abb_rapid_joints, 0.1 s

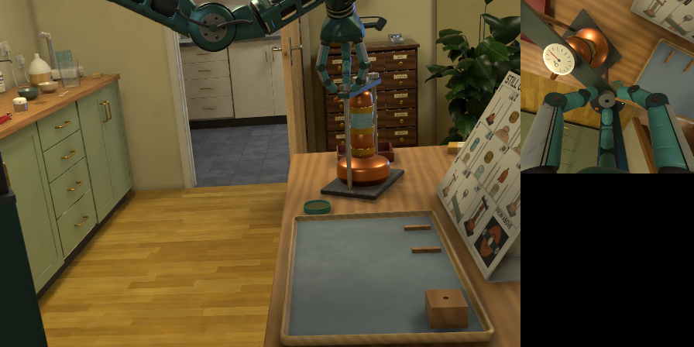R joints 21 52 63 36 -95 123, 633 -150 260, 0 -1 -100, -70 -71 1, 35, tips 0 -26 152, 23 13 153, -22 13 153. Torso joints 843. Base. Camera -168 -1184 484, 46 83 -30, 86 -51 -9
MoveAbsJ [21.4,51.6,63.2,35.9,-95.4,123.1], vmax, fine, tool0;
g_MoveTo 34.9;
Set_thumb [0.0,-25.7,152.4];
Set_index [22.5,13.0,152.6];
Set_middle [-22.1,12.8,152.8];
Set_torso [842.7];
Set_base [0.0,0.0,0.0];

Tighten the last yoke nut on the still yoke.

MoveAbsJ [22.2,59.1,47.0,41.3,-103.5,99.2], vmax, fine, tool0;
g_MoveTo 35.5;
Set_thumb [0.0,-25.5,152.5];
Set_index [23.0,13.4,152.6];
Set_middle [-22.0,12.8,152.8];
